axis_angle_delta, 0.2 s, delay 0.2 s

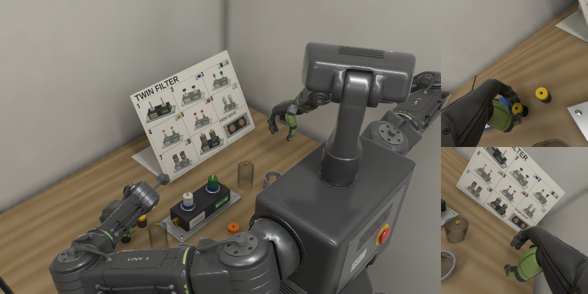R 426 -411 953, 0 1 -100, 100 -2 0, 42, tips 15 18 125, 23 75 125, 6 75 125, -10 40 66, -21 39 60. L 538 140 861, 0 0 -100, -99 -17 0, 19, tips 15 -29 124, 24 -62 125, 7 -62 125, -10 -40 61, -21 -39 55. Base. Camera -261 610 1862, 53 -57 -62, -73 -69 1

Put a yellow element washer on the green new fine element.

right position: 0.0 0.0 0.0; gripper: 4.3; index: 0.0 0.0 0.0; middle: 0.0 0.0 0.0; ring: 0.0 0.0 0.0; little: 0.0 0.0 0.0
left position: -0.1 0.0 0.7; rotation: -0.51 0.15 0.85 0.1; gripper: 0.4; thumb: 0.1 -1.0 -0.3; index: -0.1 0.5 -0.1; middle: 0.0 0.6 -0.2; ring: 0.0 -0.1 -0.3; little: 0.0 -0.1 -0.3
base: 0.0 0.0 0.0
